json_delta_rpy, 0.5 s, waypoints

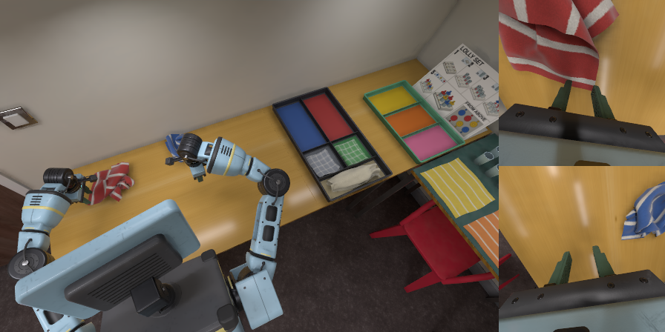R 540 -211 1001, 0 0 -100, 100 0 0, 40. L 692 263 854, 1 0 -100, -97 25 -1, 38. Base. Camera 59 -185 1943, 41 -22 -89, -40 -92 4

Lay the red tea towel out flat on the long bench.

{"right": {"position": {"x": 0.0, "y": -0.1, "z": -0.2}}, "left": {"position": {"x": 2.0, "y": -2.9, "z": -19.8}, "rotation": {"roll": 0.0, "pitch": 0.4, "yaw": 1.0}}, "base": {"forward": -0.1, "left": -0.1, "turn_left": 0.0}}
